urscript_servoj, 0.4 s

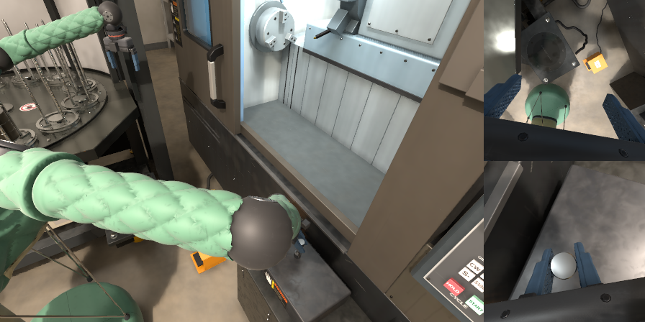R joints 38 95 -82 99 49 -63 129, 414 -911 695, -10 -56 -82, -98 18 0, 27. L joints 91 23 -74 90 90 -106 68, 808 -18 1146, 0 0 -100, 0 -100 0, 110. Torso joints 653. Camera -177 -833 1580, 74 20 -64, 27 -96 0
servoj([0.6663, 1.6642, -1.4241, 1.7269, 0.8482, -1.0980, 2.2484]) # right
rq_move(191) # right
servoj([1.5808, 0.3942, -1.2861, 1.5765, 1.5769, -1.8547, 1.1853]) # left
rq_move(0) # left
set_torso([0.653])

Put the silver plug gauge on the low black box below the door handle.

servoj([0.6584, 1.6498, -1.4288, 1.7123, 0.8412, -1.0889, 2.2569]) # right
rq_move(255) # right
servoj([1.5808, 0.3932, -1.2864, 1.5757, 1.5767, -1.8548, 1.1854]) # left
